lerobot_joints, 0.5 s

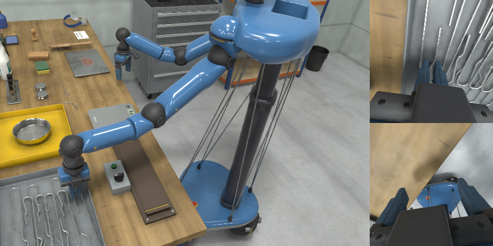R joints -21 48 66 0 -114 21, 637 2 964, 0 0 -100, 0 -100 0, 94. L joints 60 58 40 1 -95 77, 408 786 936, 4 4 -100, 68 73 5, 10. Torso joints 648. Camera -113 1382 1879, 20 -76 -62, -94 -34 11
{"right_j1.pos": -21.4, "right_j2.pos": 47.6, "right_j3.pos": 66.0, "right_j4.pos": 0.0, "right_j5.pos": -113.6, "right_j6.pos": 21.4, "right_grip.pos": 100, "left_j1.pos": 60.4, "left_j2.pos": 57.9, "left_j3.pos": 40.3, "left_j4.pos": 0.8, "left_j5.pos": -95.2, "left_j6.pos": 76.9, "left_grip.pos": 11, "t1.pos": 648.2}

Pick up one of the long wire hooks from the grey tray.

{"right_j1.pos": -21.4, "right_j2.pos": 47.6, "right_j3.pos": 66.0, "right_j4.pos": 0.0, "right_j5.pos": -113.6, "right_j6.pos": 21.4, "right_grip.pos": 100, "left_j1.pos": 60.2, "left_j2.pos": 59.0, "left_j3.pos": 36.4, "left_j4.pos": -0.6, "left_j5.pos": -98.0, "left_j6.pos": 77.6, "left_grip.pos": 11, "t1.pos": 648.2}
